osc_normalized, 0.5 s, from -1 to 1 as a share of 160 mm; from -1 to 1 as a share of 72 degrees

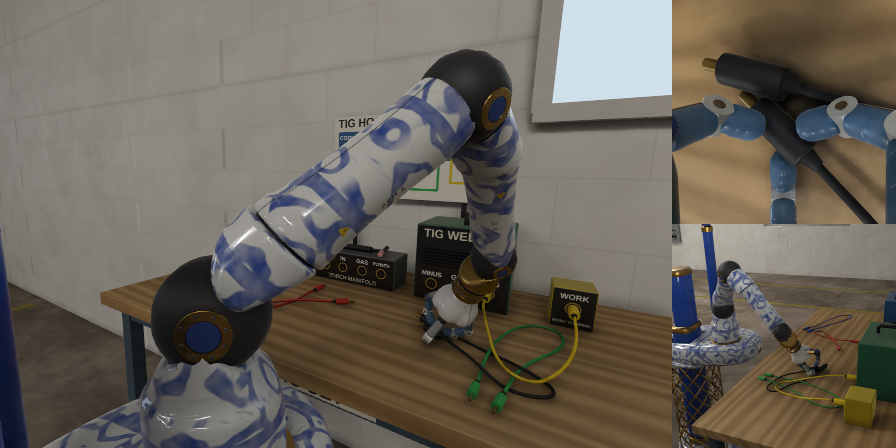R 549 -169 871, 42 39 -82, -60 -55 -57, 24, tips 0 -22 131, 16 8 131, -18 10 132. Base. Camera -186 -229 1216, 91 38 -15, 38 -92 2

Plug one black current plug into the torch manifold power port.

[0.109, 0.160, 0.278, 0.004, -0.005, -0.064, 0.90, 0.000, 0.008, -0.005, -0.013, -0.004, -0.005, 0.006, 0.001, 0.000, 0.000, 0.000, 0.000]
